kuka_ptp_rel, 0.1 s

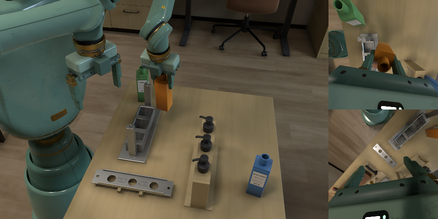R joints 126 12 -96 94 -96 108 -134, 412 4 307, 0 0 -100, 0 100 0, 110. L joints -38 137 41 124 133 -88 17, 387 270 181, -6 20 -98, 95 31 1, 44. Torso joints 330. Base. Camera 939 -333 776, -51 56 -66, 74 67 0

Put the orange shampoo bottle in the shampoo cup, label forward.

L: PTP_REL {A1 -0.25, A2 0.03, A3 1.24, A4 3.09, A5 0.18, A6 0.36, A7 6.75}
L: GRIP(34.4)
